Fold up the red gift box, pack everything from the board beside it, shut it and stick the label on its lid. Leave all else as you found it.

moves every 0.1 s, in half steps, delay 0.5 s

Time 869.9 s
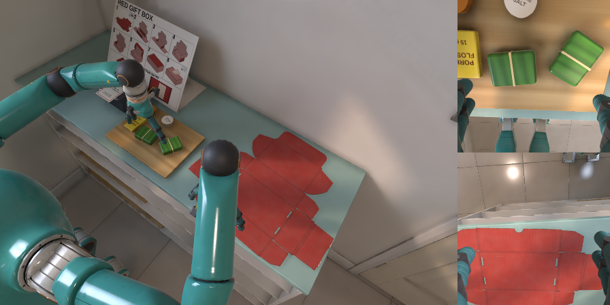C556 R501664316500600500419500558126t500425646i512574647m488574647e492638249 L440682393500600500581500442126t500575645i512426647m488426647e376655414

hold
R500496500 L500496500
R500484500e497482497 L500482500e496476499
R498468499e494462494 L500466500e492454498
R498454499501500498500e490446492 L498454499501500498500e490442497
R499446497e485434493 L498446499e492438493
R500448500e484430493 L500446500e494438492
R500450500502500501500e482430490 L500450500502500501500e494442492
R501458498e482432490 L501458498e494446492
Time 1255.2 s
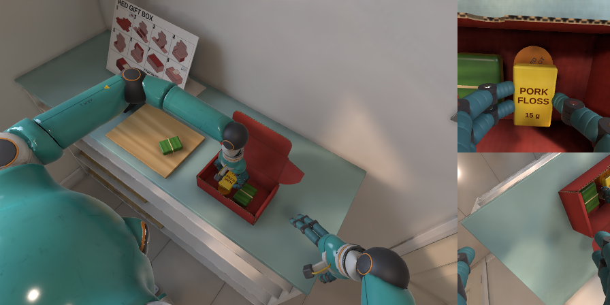C556 R559666293486591539459459581126t500425645i512574647m488574647e543605200 L512697357502600503419500559039t500528645i512472646m488472646e443628385

Lt500502500i500497500m500497500
Lt500503500i500496500m500496500
Lt500504500i500495500m500495500
Lt500504500
Li500498500m500498500
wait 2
L500488500
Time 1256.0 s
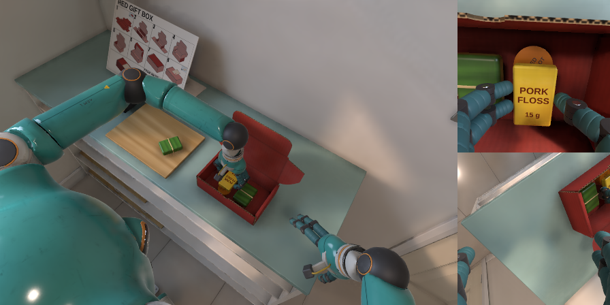C556 R559666293486591539459459581126t500425645i512574647m488574647e543605200 L512697357502600503419500559044t500531645i512470647m488470647e443628385

L502468501
L497444503
L487424506e485452508
L466428520
L438452541
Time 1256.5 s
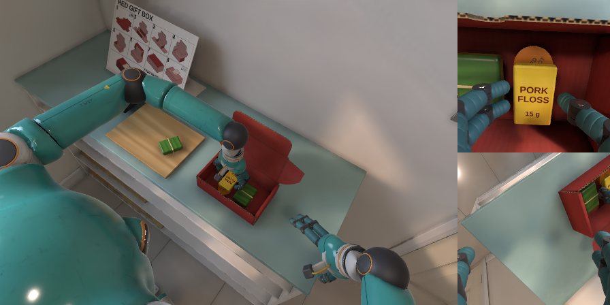C556 R559666293486591539459459581126t500425645i512574647m488574647e543605200 L512697357502600503419500559052t500535645i512466647m488466647e443628385

L419480555
L416490559
L415496554
L413500554e407490533
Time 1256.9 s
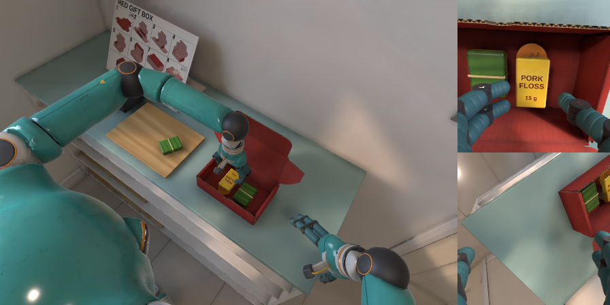C556 R559666293486591539459459581126t500425645i512574647m488574647e543605200 L511685357503600503419500559052t500535645i512466647m488466647e441622386

L413504554499504502500
L411508553500514500500
L419514549500522500500
L431522543502530501500
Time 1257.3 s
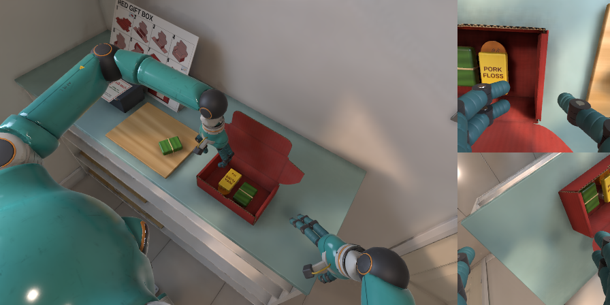C556 R559666293486591539459459581126t500425645i512574647m488574647e543604200 L496679368503600503419501559052t500535645i512466647m488466647e425617395

L447526533502534501500
L458526526502536501500
L468524521500536500500
L473526518500536500500e469502498
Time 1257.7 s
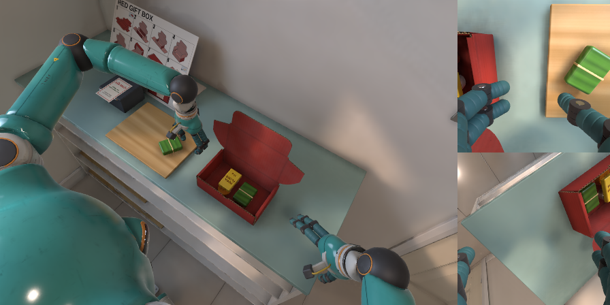C556 R559666293486591539459459581126t500425645i512574647m488574647e543605200 L479679378503600503421501561052t500535645i512466647m488466647e404617402

L482520511500528500500
L490508505
hold
hold
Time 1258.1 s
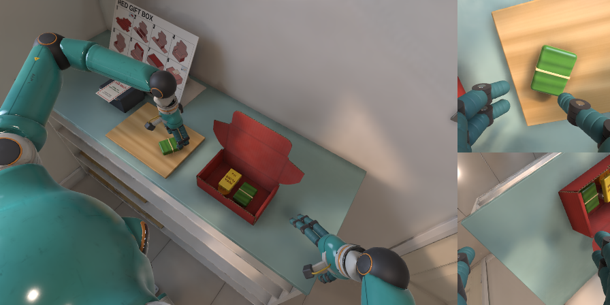C556 R559666293486591539459459581126t500425645i512574647m488574647e543605200 L464684387504600503440500580052t500535645i512466647m488466647e389618403

hold
L500528500t500508500i500492500m500492500
L497556501t500510500i500490500m500490500
L496556501t500509500i500491500m500491500
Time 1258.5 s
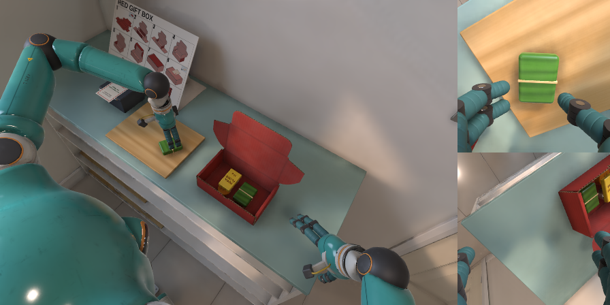C556 R559666293486591539459459581126t500425645i512574647m488574647e543604200 L460688390505600502456500590052t500535645i512466647m488466647e384619403

L497538501
L499520502
hold
L500500500
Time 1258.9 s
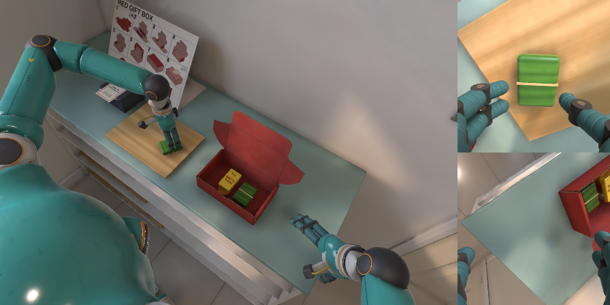C556 R559665293486591539459459581126t500425645i512574647m488574647e543604200 L460690390505600502456500590055t500537645i512465647m488465647e384620403

hold
Lt500495500i500504500m500504500
Lt500488500i500512500m500512500
Lt500488500i500512500m500512500
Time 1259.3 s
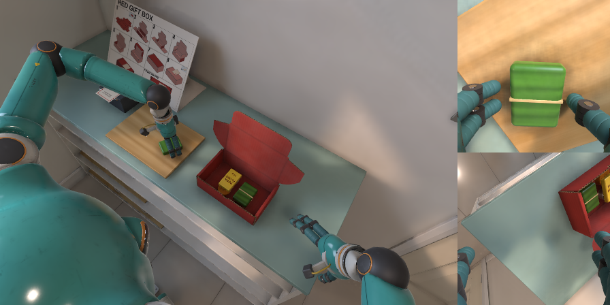C556 R559666293486591539459459581126t500425645i512574647m488574647e543605200 L459699390505600502456500590072t500545645i512456647m488456647e385624403

Lt500496500i500503500m500503500
Lt500485497i500511498m500511498
Lt500474492i500520495m500520495
L500496500t500467488i500526493m500526493
L500484500t500471490i500523494m500523494
L499466497t500473491
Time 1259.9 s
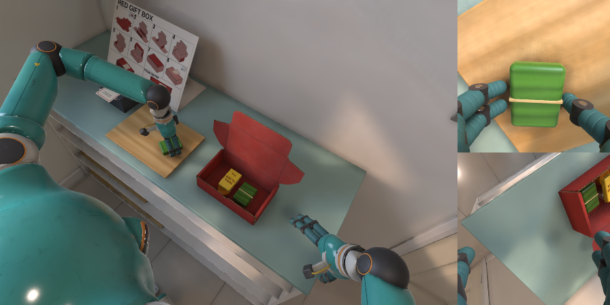C556 R559666293486591539459459581126t500425645i512574647m488574647e543604200 L459699390505600502456500590054t500536645i512465647m488465647e385624403

L499446497t500476493i500521495m500521495
L498434499t500477494i500519496m500519496
L500454500t500479494
L500484500i500518496m500518496
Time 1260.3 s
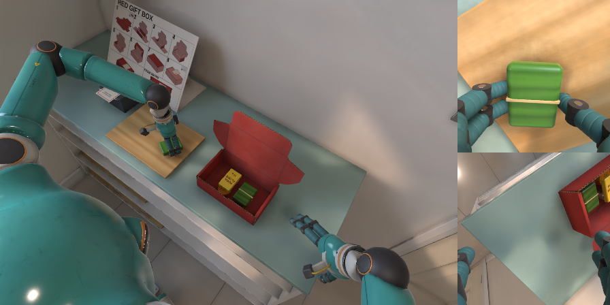C556 R559666293486591539459459581126t500425645i512574647m488574647e543605200 L459699390505600502456500590049t500533645i512467646m488467646e385624403

Lt500480495i500517497m500517497
hold
L503498499500496500500
L511490493500484500500
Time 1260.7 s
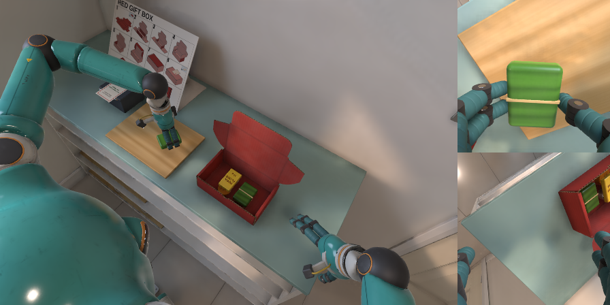C556 R559665293486591539459459581126t500425645i512574647m488574647e543604200 L459687390505600502456500590049t500533645i512467646m488467646e383620403

L523482487500472500500t500481495i500516496m500516496e529490501
L533478481500464500500i500515497m500515497e537486502
L538476479500464500500t500482496
L549476472500464500500
L561478463500464500500
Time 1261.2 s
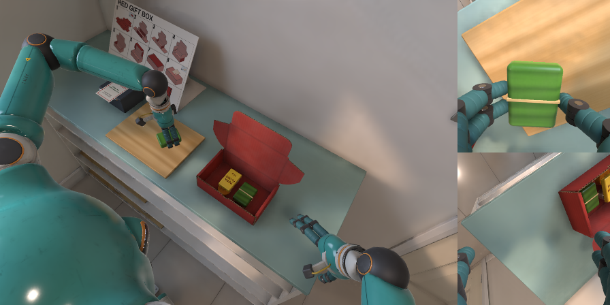C556 R559666293486591539459459581126t500425645i512574647m488574647e543604200 L459687390505600502455500589049t500533645i512467647m488467647e383619402

L576484453500472500500
L586490448500480500500i500514497m500514497
L590496443e600498476
L588500443501496498500
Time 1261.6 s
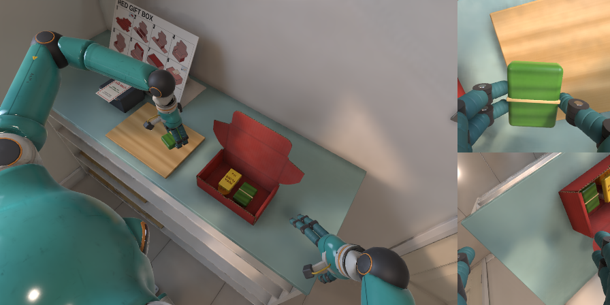C556 R559666293486591539459459581126t500425645i512574647m488574647e543605200 L465682386504600503435500576049t500533645i512467647m488467647e391617403

L588500443
L586504442
L588500443
L588498443
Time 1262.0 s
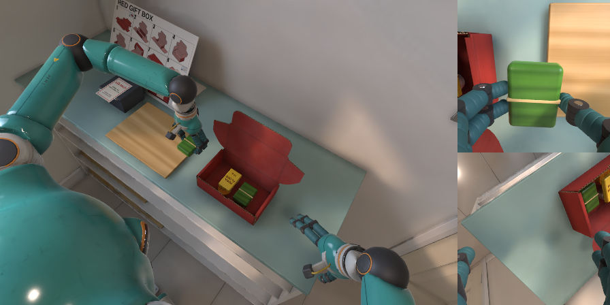C556 R559666293486591538459459582126t500425645i512574647m488574647e543605200 L481679377503600504420500560049t500533645i512467647m488467647e409617401

L591498441e584498435
L588504444
L569530455
L546558469
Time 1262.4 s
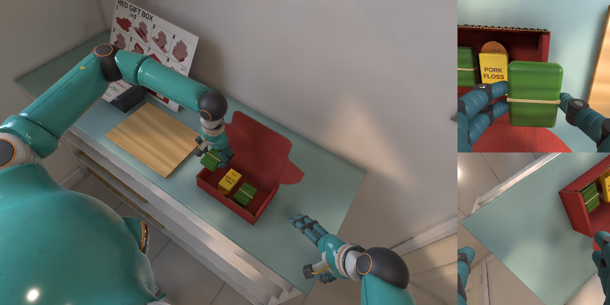C556 R559666293486591538459459582126t500425645i512574647m488574647e543605200 L500679364503600504419500558049t500533645i512467647m488467647e431618393

L523564487
L508556496
L501542498
L499530497
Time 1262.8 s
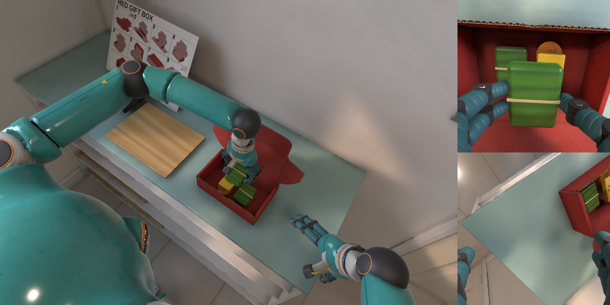C556 R559666293486591538459459582126t500425645i512574647m488574647e543605200 L520679352503600504419500558049t500533645i512467647m488467647e449619379

L501514498
L500506500
hold
hold
